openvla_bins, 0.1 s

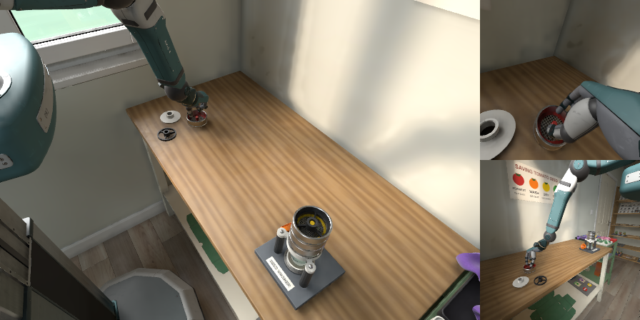R -172 -186 1102, -23 49 84, 70 -51 49, 15, tips 15 26 124, 15 68 125, 7 43 74. Camera 718, 0 -69 -72

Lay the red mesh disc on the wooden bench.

128 128 129 128 128 128 32 128 130 128 128 126 128 128 128 128
